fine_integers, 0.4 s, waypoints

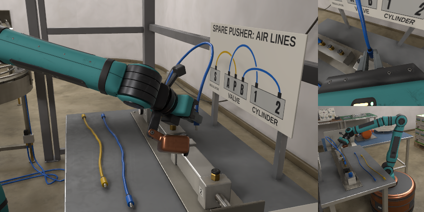R 601 52 158, 65 53 -54, 71 -68 18, 15. Camera 467 -728 452, 4 95 -31, 100 -5 1
60106,5158,15800,-23233,-11192,-13655,1454

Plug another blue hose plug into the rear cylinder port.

57812,7659,15522,-21955,-7355,-15337,4
